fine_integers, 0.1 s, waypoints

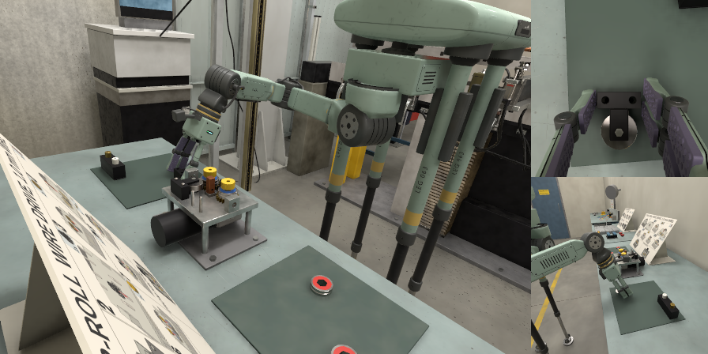R 624 -243 31, 46 -1 -89, -2 -100 0, 49. Base. Camera 958 459 390, -60 -68 -43, -77 63 9
62401,-24283,3118,30491,-240,7455,4864,0,0,0

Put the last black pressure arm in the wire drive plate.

62415,-24284,3183,30405,-286,7549,2856,43,-16,0
